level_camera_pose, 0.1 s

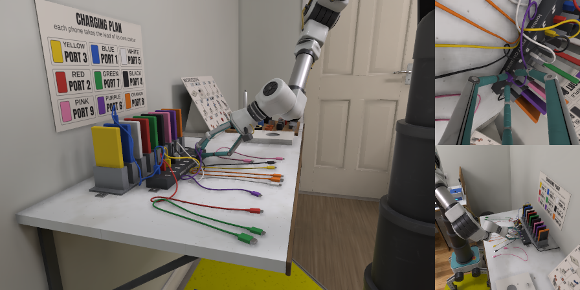R -51 249 872, -75 62 24, -59 -78 18, 26, tips 0 -6 201, 23 13 199, -23 13 200. Base. Camera 286, 0 25 97, 100 2 0
R487562468425562524441422518026t500500500i500500500m500500500 B500500500

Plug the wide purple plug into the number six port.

R486562468425562524441421518025t500502497i501500500
